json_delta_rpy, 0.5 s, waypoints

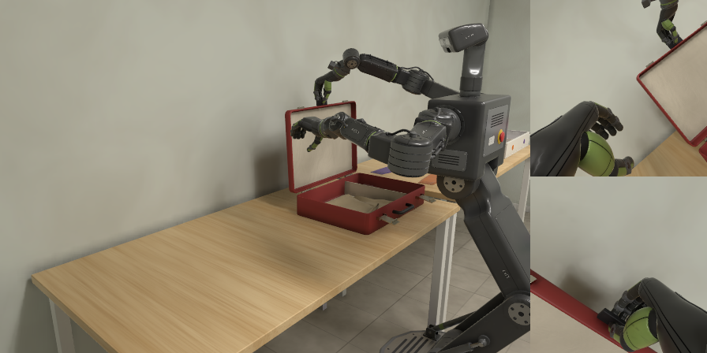R 654 -54 447, 18 -1 -98, 98 -1 18, 5, tips 16 35 123, 21 55 125, 4 56 125, -12 59 121, -28 54 109. L 424 338 353, 62 -18 -76, -74 19 -64, 42, tips 15 -18 125, 21 -76 125, 4 -75 125, -13 -76 121, -28 -78 109. Base. Camera -473 1469 628, 67 -69 -26, -72 -69 -2

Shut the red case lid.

{"right": {"position": {"x": -66.0, "y": -0.3, "z": 2.3}, "rotation": {"roll": 0.0, "pitch": -5.6, "yaw": -0.1}, "grip": 0.00, "thumb": {"thumb_x": 0.0, "thumb_y": 6.3, "thumb_z": -1.9}, "index": {"index_x": -0.1, "index_y": -4.9, "index_z": -1.1}, "middle": {"middle_x": 0.0, "middle_y": -3.8, "middle_z": -1.0}, "ring": {"ring_x": 0.1, "ring_y": -1.0, "ring_z": -0.3}, "little": {"little_x": -0.1, "little_y": -3.1, "little_z": 0.0}}, "left": {"thumb": {"thumb_x": -0.1, "thumb_y": -0.1, "thumb_z": 0.0}, "index": {"index_x": 0.0, "index_y": 0.1, "index_z": 0.0}, "middle": {"middle_x": 0.0, "middle_y": -0.5, "middle_z": 0.0}, "ring": {"ring_x": 0.1, "ring_y": 0.3, "ring_z": -0.1}, "little": {"little_x": 0.1, "little_y": 0.5, "little_z": 0.0}}, "base": {"forward": 0.0, "left": -0.1, "turn_left": 0.0}}
